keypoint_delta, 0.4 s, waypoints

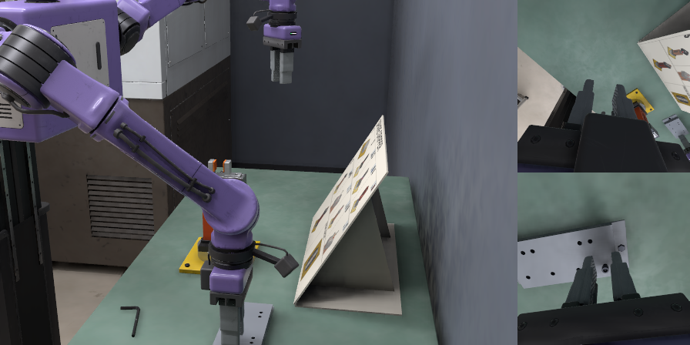R -40 550 876, -1 100 0, -16 0 -99, 22. L 55 262 1531, 0 100 0, 50 0 -87, 28. Base. Camera 593, 0 31 95, 100 0 0

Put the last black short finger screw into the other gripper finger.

R499505501502500498502500498 L500500500499500500500500500 B500500500
